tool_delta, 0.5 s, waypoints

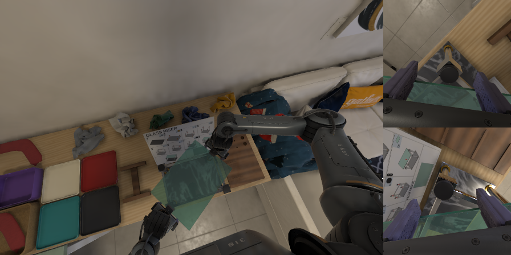R 123 764 175, 0 100 0, 77 0 -63, 94. L -113 765 -113, 0 100 -1, -77 0 63, 94. Base. Head -17 68. Camera 1026, 0 92 38, 100 0 0

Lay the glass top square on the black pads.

R494499497500498500500 L494501496500498500500 B497499492
